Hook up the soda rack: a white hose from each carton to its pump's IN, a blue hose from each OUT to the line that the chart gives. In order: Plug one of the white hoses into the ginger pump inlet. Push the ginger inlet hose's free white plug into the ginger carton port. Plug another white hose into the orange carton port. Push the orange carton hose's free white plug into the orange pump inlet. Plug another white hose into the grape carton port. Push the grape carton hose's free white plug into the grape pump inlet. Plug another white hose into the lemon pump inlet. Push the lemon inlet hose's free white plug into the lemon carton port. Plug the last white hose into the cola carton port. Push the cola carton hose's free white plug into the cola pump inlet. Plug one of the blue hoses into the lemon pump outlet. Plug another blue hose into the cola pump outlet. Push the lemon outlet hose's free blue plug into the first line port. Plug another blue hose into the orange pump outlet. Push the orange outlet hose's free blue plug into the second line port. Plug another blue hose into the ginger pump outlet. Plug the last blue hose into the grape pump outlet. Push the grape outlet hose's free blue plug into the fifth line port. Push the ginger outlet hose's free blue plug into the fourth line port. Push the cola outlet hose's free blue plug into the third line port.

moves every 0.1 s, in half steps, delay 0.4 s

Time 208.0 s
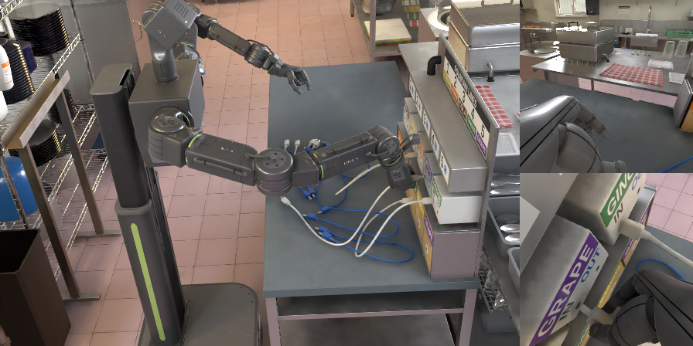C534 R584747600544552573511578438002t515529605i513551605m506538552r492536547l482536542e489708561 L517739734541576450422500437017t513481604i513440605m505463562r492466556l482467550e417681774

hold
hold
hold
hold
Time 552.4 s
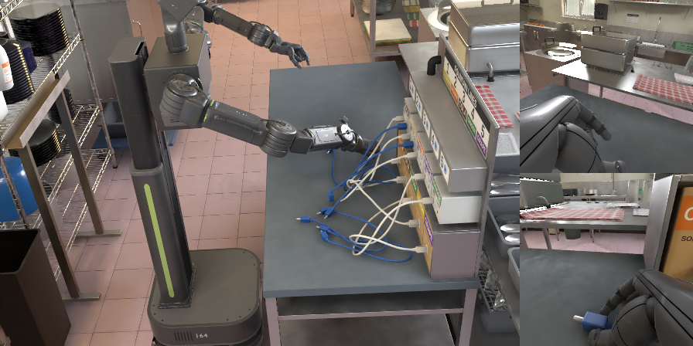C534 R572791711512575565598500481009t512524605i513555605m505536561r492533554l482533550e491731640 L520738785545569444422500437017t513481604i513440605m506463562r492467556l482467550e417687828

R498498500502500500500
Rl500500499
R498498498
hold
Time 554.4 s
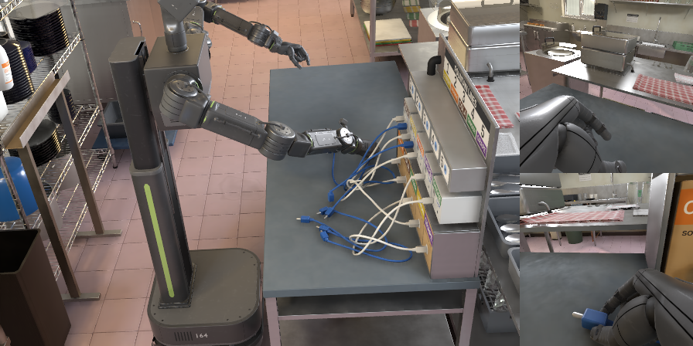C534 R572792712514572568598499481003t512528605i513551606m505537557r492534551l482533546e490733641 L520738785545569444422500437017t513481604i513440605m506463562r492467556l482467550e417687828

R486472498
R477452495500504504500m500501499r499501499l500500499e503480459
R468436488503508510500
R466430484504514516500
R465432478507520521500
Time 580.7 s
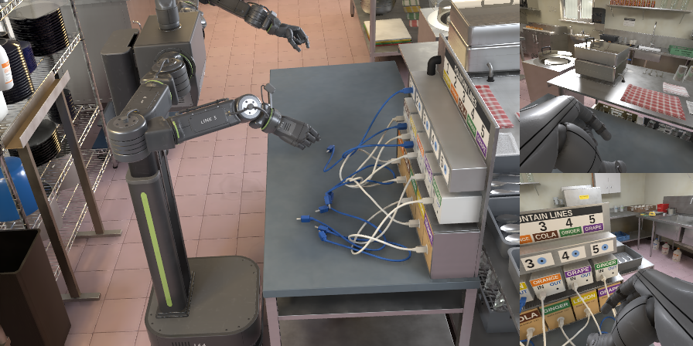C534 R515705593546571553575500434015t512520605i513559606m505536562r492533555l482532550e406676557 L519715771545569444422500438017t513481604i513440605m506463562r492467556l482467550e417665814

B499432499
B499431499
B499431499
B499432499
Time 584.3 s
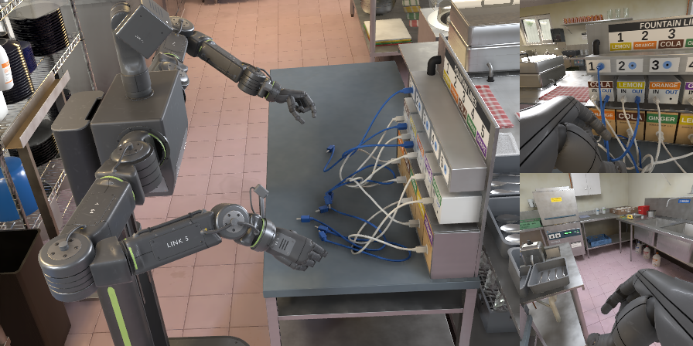C534 R509705483547571553575500433015t512520605i513559606m505536562r492533555l482532550e400676449 L516725656540577451412517455017t513481604i513440605m506463562r492467556l482467550e419670706

L496550471531526488500
L494550470533528489500
L492550470533528489500
L492548472531528488500i500501500
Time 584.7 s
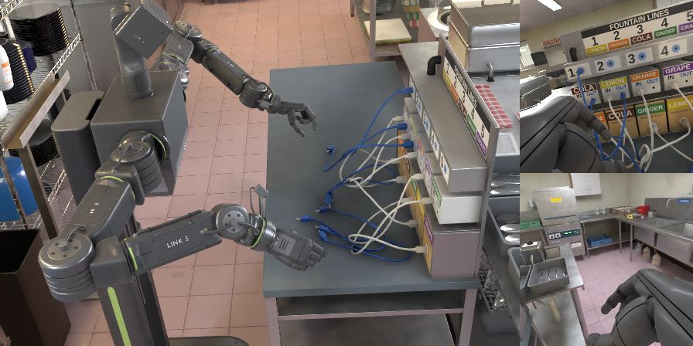C534 R509705483547571553575500433015t512520605i513559606m505536562r492533555l482532550e400676449 L516734651539583460409530473017t513481604i513440605m506463562r492467556l482467550e424675706

L492548470531526488500
L492548470531526488500
L494554470531526488500
L498562473531526488500
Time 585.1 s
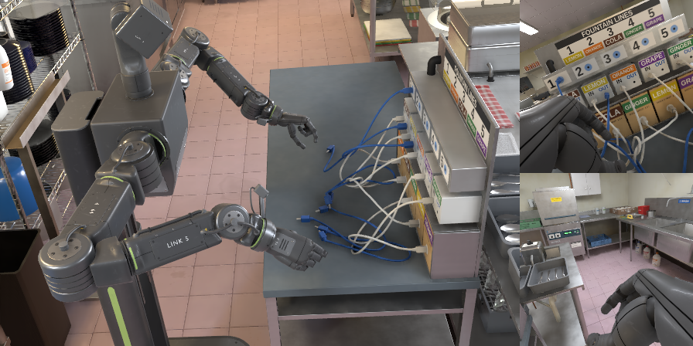C534 R509705483547571553575500433015t512520605i513559606m505536562r492533555l482532550e400676449 L515742647539587469408539493016t513480604i513440605m506463562r492467556l482467550e429680706

L506572475529524490500
L513582476526522491500
L520586482522518493500
L523586487518516494500
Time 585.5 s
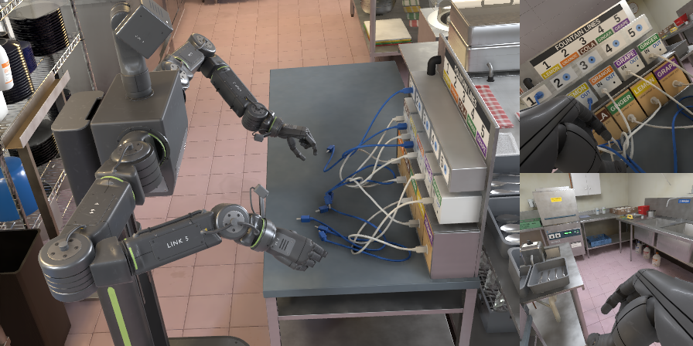C534 R509705483547571553575500433015t512520605i513559606m505536562r492533555l482532550e400676449 L515750642541589478411544514016t513480604i513441605m506463562r492467556l482467550e433685705

L522574493513512495500e534548475
L517558496509508496500
L511536496
L504518499
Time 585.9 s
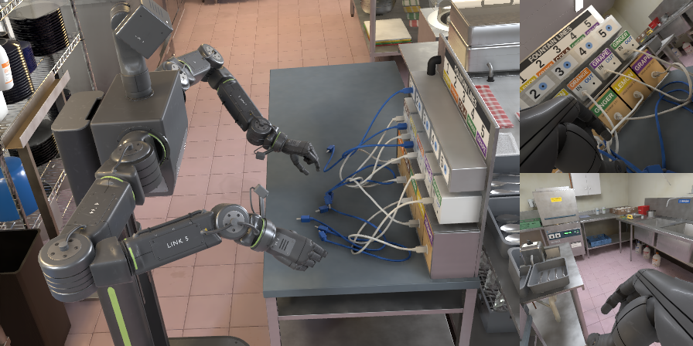C534 R509705483547571553575500433015t512520605i513559606m505536562r492533555l482532550e400676449 L517762639543589487416545531016t513480604i513441605m506463562r492467556l482467550e439694702

hold
hold
hold
hold
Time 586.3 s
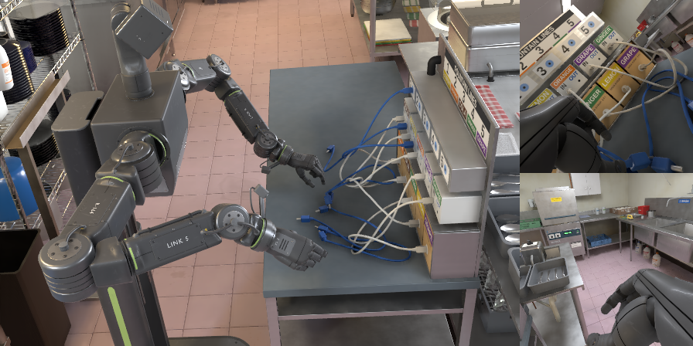C534 R509705483547571553575500433015t512520605i513559606m505536562r492533555l482532550e400676449 L520773638545589489420545539016t513480604i513441605m506463562r492467556l482467550e443701698

hold
L500498502
hold
hold
L500500502
hold
L498500502
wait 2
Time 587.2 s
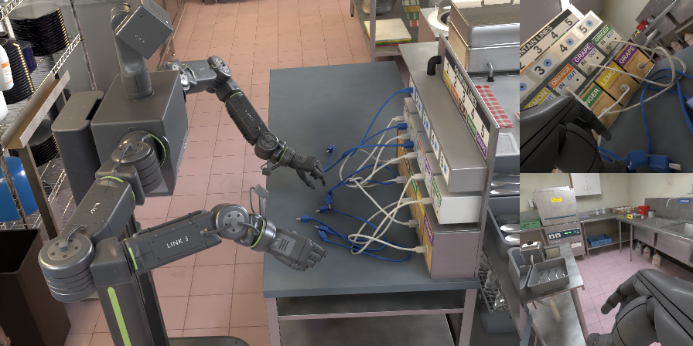C534 R509705483547571553575500433015t512520605i513559606m505536562r492533555l482532550e400676449 L521774638545589490420545539016t513480604i513441605m506463562r492467556l482467550e444701698

L500504500
L504508499
L509518498500502500500
L513524499500504500500t500501500i500499500
L515530497
L515530495500504498500
L515528495
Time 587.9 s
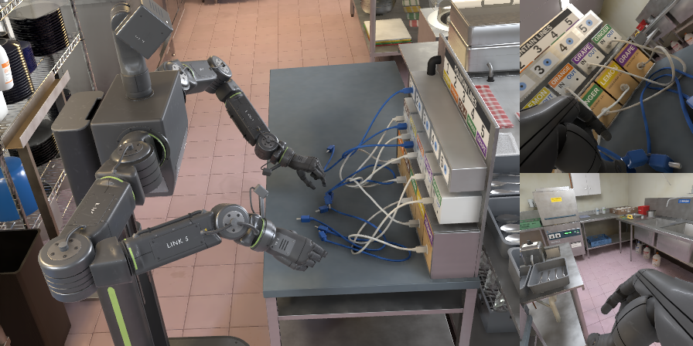C534 R509705483547571553575500433015t512520605i513559606m505536562r492533555l482532550e400676449 L521774638545589490420545539016t513480604i513441605m506463562r492467556l482467550e444702698

L513526499
L510520500500502500500
L508514500
L504508499498502500500
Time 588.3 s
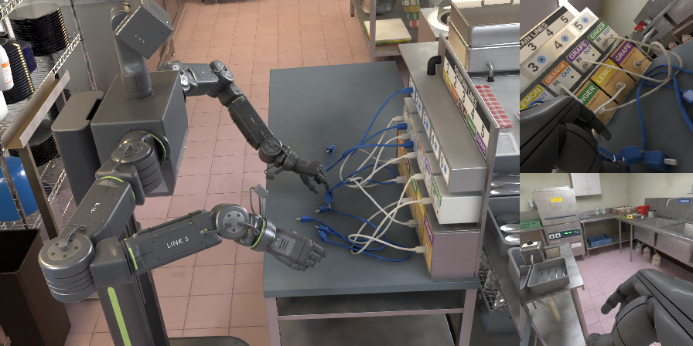C534 R509705483547571553575500433015t512520605i513559606m505536562r492533555l482532550e400676449 L524779637545589489420545540017t513481604i513440605m506463563r492467556l482467550e445705696

hold
hold
hold
hold
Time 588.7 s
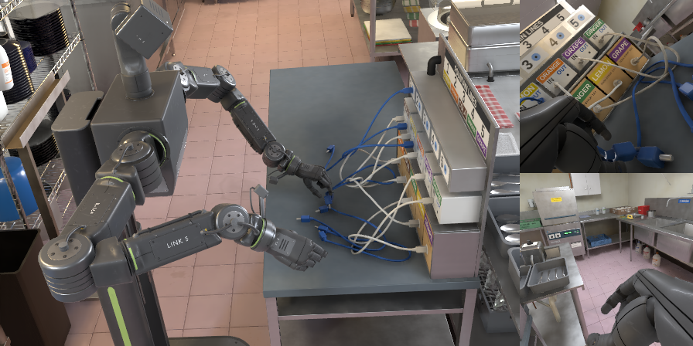C534 R509705483547571553575500433015t512520605i513559606m505536562r492533555l482532550e400676449 L526782637545589488421545541017t513481604i513440605m506463563r492467556l482467550e446708694

L498500502
L500504500t500499500i500501500
L502506498500498498500
L504508499502496498500
L504508499i500501500
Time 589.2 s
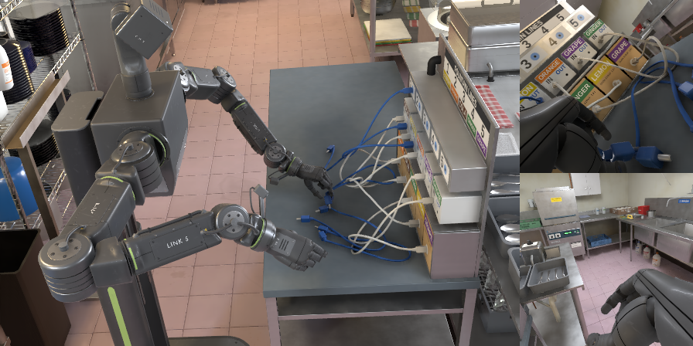C534 R509705483547571553575500433015t512520605i513559606m505536562r492533555l482532550e400676449 L526783637545588487421546541017t513481604i513440605m506463563r492467556l482467550e446709694

L504506499
L502504498500498500500
L500502498
hold
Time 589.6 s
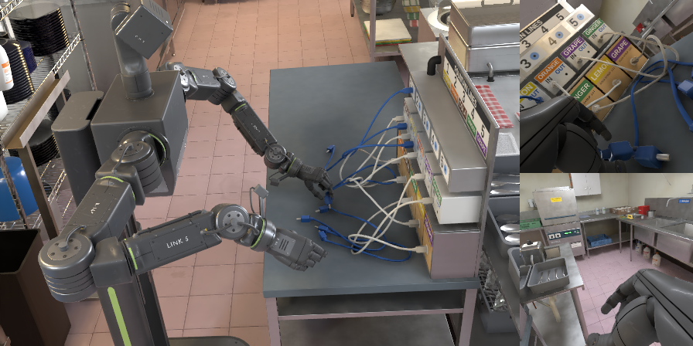C534 R509705483547571553575500433015t512520605i513559606m505536562r492533555l482532550e400676449 L526784636545588488421546541016t513480604i513441605m506463563r492467556l482467550e447710693

hold
hold
Lt500495500i500505500
L500500500
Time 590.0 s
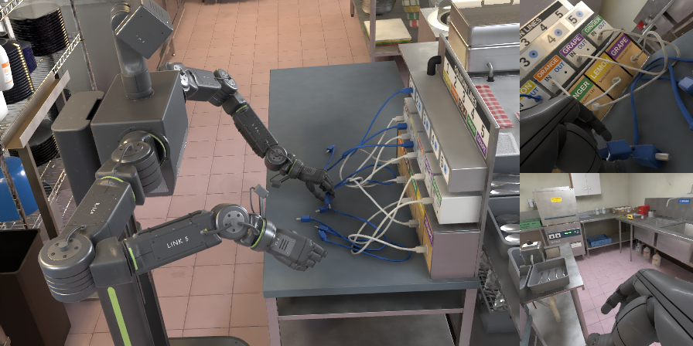C534 R509705483547571553575500433015t512520605i513559606m505536562r492533555l482532550e400676449 L527785636546588489421546540016t513480604i513441605m506463563r492467556l482467550e447710692

Li500506500
Lt499496500i500506500
Lt500496500i501506500
Lt500499499i500503499
Lt501489497i502512496m500500499r500499499l500500499
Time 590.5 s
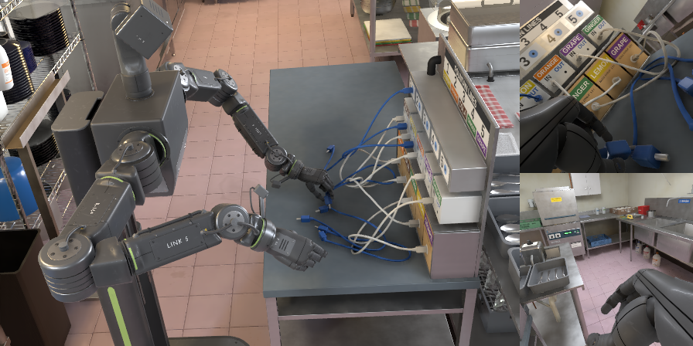C534 R509705483547571553575500433015t512520605i513559606m505536562r492533555l482532550e400676449 L527785636546588489421546540010t513477604i513445606m506463563r492467556l482467550e447711692

Lt502479492i504521491m500500497r500500497l500500498
Lt503472488i505526487l501500498
Lm500500497r500500498l501499498
Li505526486m500500497r500500498l501499498
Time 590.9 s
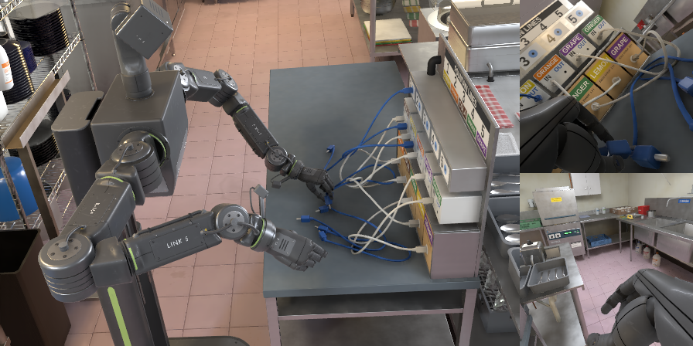C534 R509705483547571553575500433015t512520605i513559606m505536562r492533555l482532550e400676449 L527785636546588489421546540007t513476605i513449606m506463563r492467556l482467550e448711692

Lr500500498l500500498
Lm500500497r500500498l500500498
hold
Lm500500498r500500498l500500498
